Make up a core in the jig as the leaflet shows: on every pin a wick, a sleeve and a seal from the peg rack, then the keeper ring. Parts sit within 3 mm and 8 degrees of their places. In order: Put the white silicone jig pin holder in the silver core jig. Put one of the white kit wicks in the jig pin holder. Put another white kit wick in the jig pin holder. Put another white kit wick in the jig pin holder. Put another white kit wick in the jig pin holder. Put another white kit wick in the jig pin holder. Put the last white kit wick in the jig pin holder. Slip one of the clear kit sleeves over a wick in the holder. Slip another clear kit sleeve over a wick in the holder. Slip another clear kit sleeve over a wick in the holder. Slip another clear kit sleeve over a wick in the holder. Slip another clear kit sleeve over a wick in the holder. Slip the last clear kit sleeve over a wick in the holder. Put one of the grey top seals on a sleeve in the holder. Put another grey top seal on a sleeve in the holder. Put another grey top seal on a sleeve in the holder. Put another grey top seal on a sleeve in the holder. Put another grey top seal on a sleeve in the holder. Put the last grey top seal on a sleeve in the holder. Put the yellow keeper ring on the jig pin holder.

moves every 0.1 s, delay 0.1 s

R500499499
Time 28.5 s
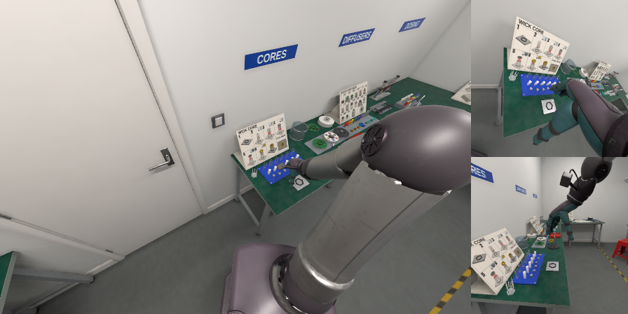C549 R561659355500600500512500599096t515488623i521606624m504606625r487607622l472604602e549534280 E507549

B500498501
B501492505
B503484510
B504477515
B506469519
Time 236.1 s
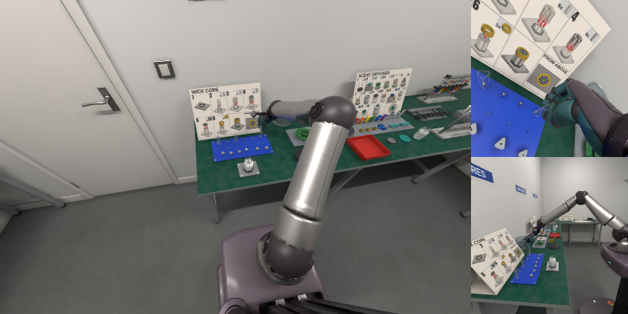C552 R539657428500600499478500598010t515535625i524559626m507559626r490541561l478540555e562561326 E491552

R491476467501473501500
R488475463501473501500
R487477459500473501500
R486480458500473501500
R486482458500473501500
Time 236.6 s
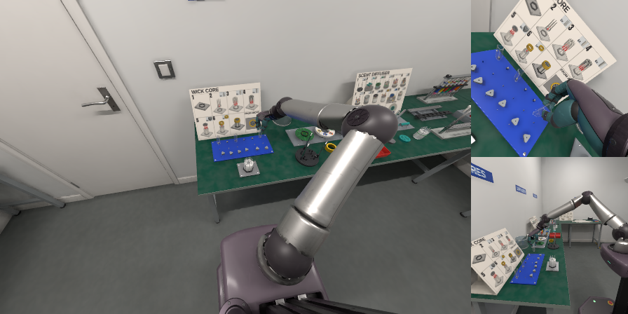C552 R535648414499600500445499583010t516535625i524559626m507559626r490541561l478540555e577560316 E491552

R487485459500473501500
R488489461499473501500
R490494463499473501500e527517489
R489497464499473501500
R489500465500473501500
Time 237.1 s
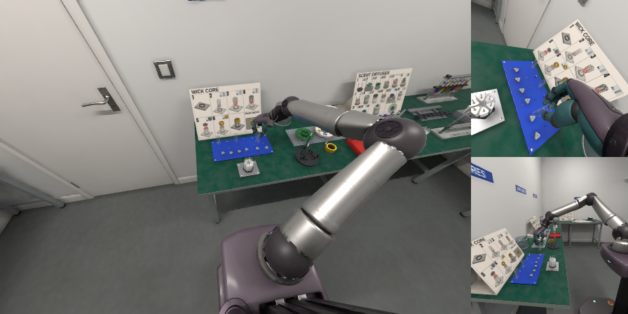C552 R530644399499600500418499558010t516535625i524559626m507559626r490541561l478540555e588564309 E491552

R489500464500473501500
R490500464500473501500
R491499465500473501500
R492499466499473501500
R492499469499473501500
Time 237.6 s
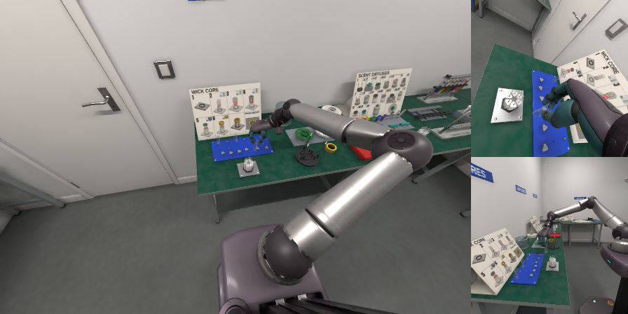C552 R526644386498600500403498524009t516535625i524559626m507559626r490541561l478540555e594570307 E491552

R492500471500474501500
R493501473500474501500
R494501476500475501500
R495501480500479500500
R496501485500486500500
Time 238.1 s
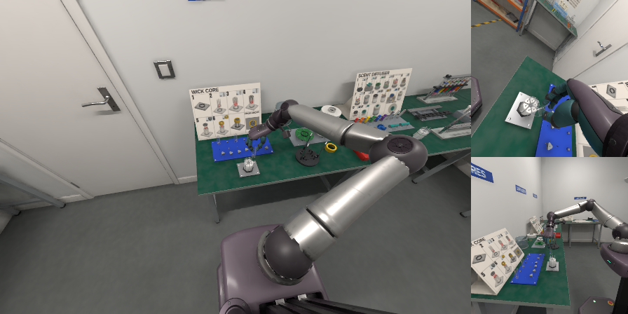C552 R523645376497600499401497489009t516535625i524559626m507559626r490541561l478540555e596575309 E491552

R497501490499492500500
R498500493
hold
hold
hold
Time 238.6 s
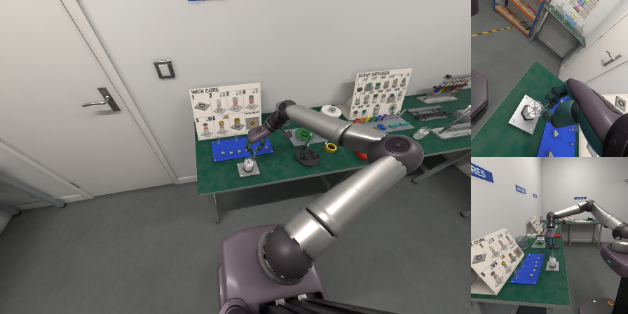C552 R522645373497600498402497482009t516535625i524559626m507559626r490541561l478540555e596576310 E491552

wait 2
R500500499500499500500t501506499i499496499m500496498
R500501499501497502500
R499503499501496502500
R499505499
R499506499
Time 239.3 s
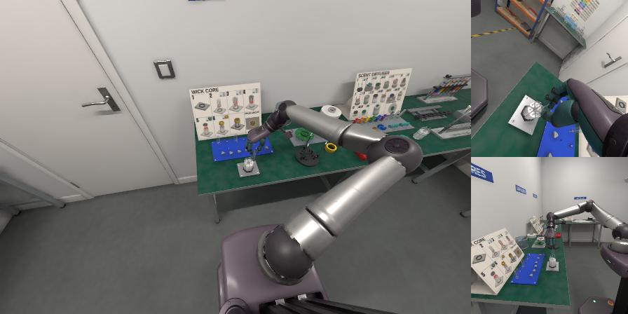C552 R522646373496600499402495480009t516534625i524559626m507558626r490541561l478540555e597577310 E491552

R499507499
R499507499
R499507499
R500507499
R500507499
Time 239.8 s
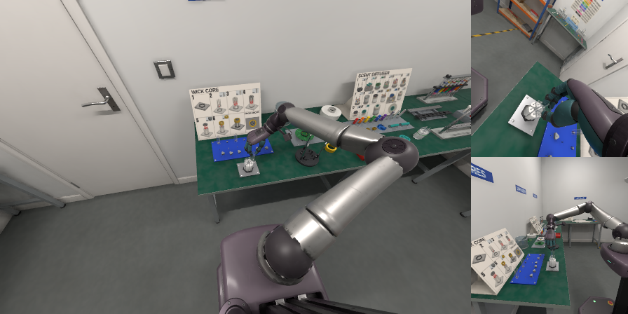C552 R522648373495600498402495479009t516534625i524559626m507558626r490541561l478540555e597579311 E491552

R500507499
R499506499
R499504499
R499503499
hold
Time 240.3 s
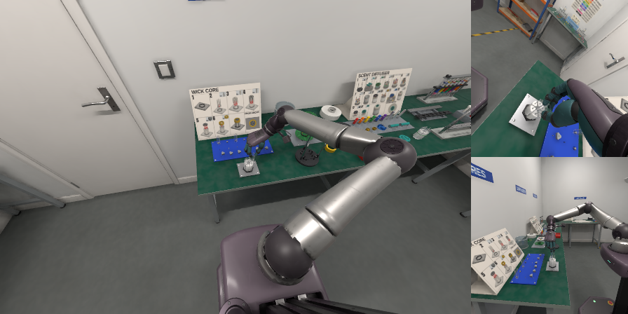C552 R522651373495600499402495479009t516534625i524559626m507558626r490541561l478540555e597580312 E491552

hold
hold
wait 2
R500500500
R500500500500500499500
R501500500
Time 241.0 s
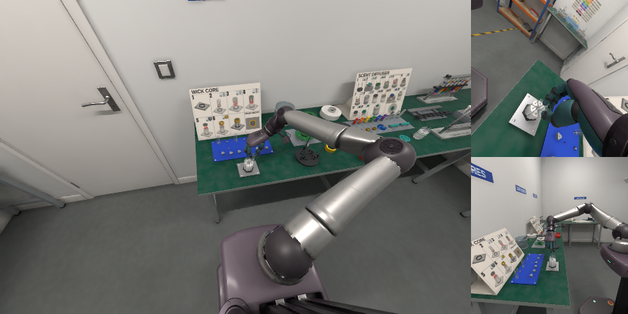C552 R522652373496600499402495479009t516534625i524559626m507558626r490541561l478540555e597580312 E491552

R501500499
R501500498500500499500
hold
hold
hold
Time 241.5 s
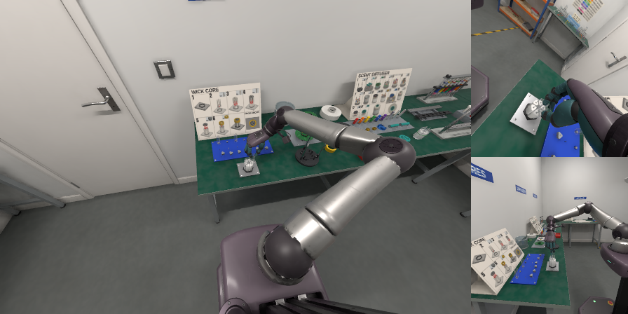C552 R522652373497600498402497479009t516534625i524559626m507558626r490541561l478540555e597579312 E491552

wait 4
R500500499
R500501499
R499502499
R499502498
hold
R500502499
R500503499
